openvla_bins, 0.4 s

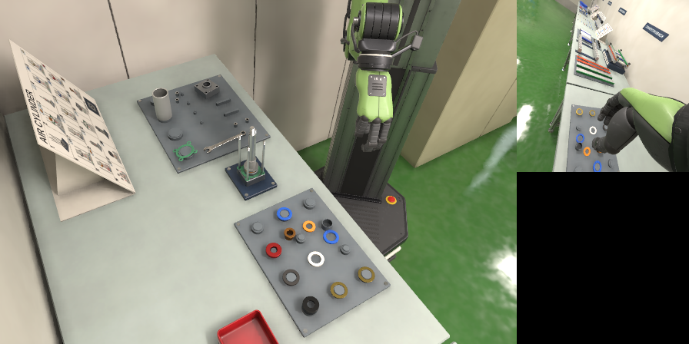R 225 -73 847, -6 63 78, -2 78 -63, 32, tips 15 23 125, 24 70 125, 7 71 125, -10 40 66. Base. Camera 881, 3 -64 -77

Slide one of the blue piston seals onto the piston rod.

77 145 143 128 160 166 106 128 126 128 128 131 128 128 131 128 128 128 128 128 128 128
